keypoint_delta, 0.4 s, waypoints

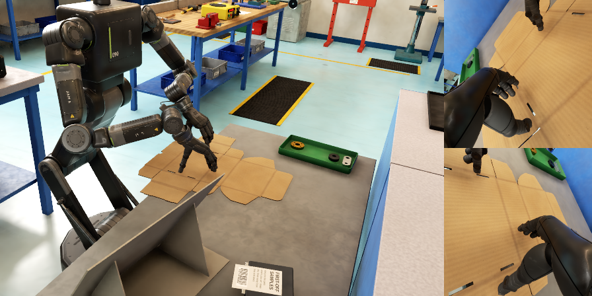R -36 742 1260, -1 100 -7, 92 3 39, 96, tips 15 -12 123, 21 105 125, 4 106 126, -13 107 122, -28 104 102. L -41 741 1476, 14 99 5, -82 8 57, 62, tips 15 -14 124, 21 -100 126, 4 -81 125, -12 -82 122, -27 -85 109. Base. Camera 776, 4 46 89, 100 -8 0

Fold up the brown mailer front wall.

R533505547524505484484495548t500500500i500501500m500500500r500500500l500500500 L435501490523503475497493485t500498500i500520500m500503500r500504500l500504500 B500500500
